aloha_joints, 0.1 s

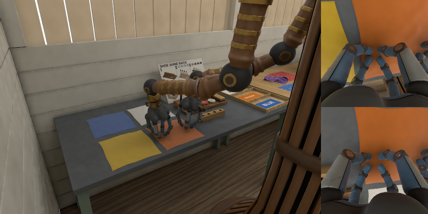R joints -31 13 -15 62 11 -68 -1, 481 165 21, 1 18 -98, 73 68 13, 32, tips 0 -25 178, 26 0 179, 0 27 179, -25 0 178. L joints 14 -1 6 80 9 -82 112, 485 341 20, -1 -17 -99, 69 -72 12, 25, tips 0 24 178, 21 0 176, 0 -21 176, -21 0 177. Torso joints 693. Base. Camera -364 844 640, 78 -46 -42, -51 -86 -1
[0.248, -0.019, 0.098, 1.389, 0.161, -1.434, 1.955, 0.13, 0.000, 0.024, 0.178, 0.021, 0.000, 0.176, 0.000, -0.021, 0.176, -0.021, 0.000, 0.177, -0.546, 0.235, -0.256, 1.087, 0.186, -1.182, -0.017, 0.16, 0.000, -0.025, 0.178, 0.026, 0.000, 0.179, 0.000, 0.027, 0.179, -0.025, 0.000, 0.178, 0.693, 0.000, 0.000, 0.000]

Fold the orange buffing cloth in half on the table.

[0.248, -0.023, 0.098, 1.409, 0.161, -1.450, 1.957, 0.18, 0.000, 0.027, 0.179, 0.026, 0.000, 0.178, 0.000, -0.027, 0.179, -0.027, 0.000, 0.179, -0.544, 0.228, -0.255, 1.105, 0.184, -1.196, -0.017, 0.20, 0.000, -0.033, 0.181, 0.027, 0.000, 0.179, 0.000, 0.027, 0.179, -0.030, 0.001, 0.180, 0.693, 0.000, 0.000, 0.000]
